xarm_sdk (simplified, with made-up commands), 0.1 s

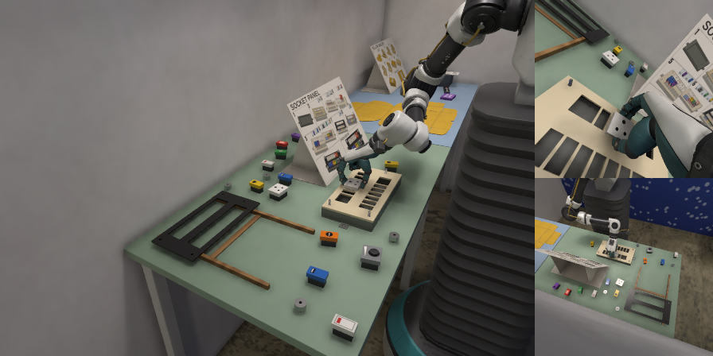R 175 -425 52, 2 0 -100, 1 -100 0, 39, tips 15 19 124, 23 73 125, 6 73 125, -10 43 56, -22 42 51. Base. Camera 1095 -118 599, -72 -49 -48, -54 84 -4
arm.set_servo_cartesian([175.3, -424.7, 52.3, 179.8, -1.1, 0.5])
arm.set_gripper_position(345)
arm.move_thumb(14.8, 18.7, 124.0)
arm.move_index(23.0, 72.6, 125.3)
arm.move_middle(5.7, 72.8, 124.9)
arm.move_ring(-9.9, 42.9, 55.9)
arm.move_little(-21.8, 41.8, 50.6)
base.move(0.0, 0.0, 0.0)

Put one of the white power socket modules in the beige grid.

arm.set_servo_cartesian([175.7, -424.2, 50.2, 179.9, -1.1, 0.5])
arm.set_gripper_position(212)
arm.move_thumb(17.3, 49.0, 115.2)
arm.move_index(21.7, 56.4, 121.4)
arm.move_middle(5.4, 57.7, 120.0)
arm.move_ring(-10.0, 43.2, 55.8)
arm.move_little(-21.5, 41.9, 50.5)
base.move(-0.1, 0.0, 0.0)
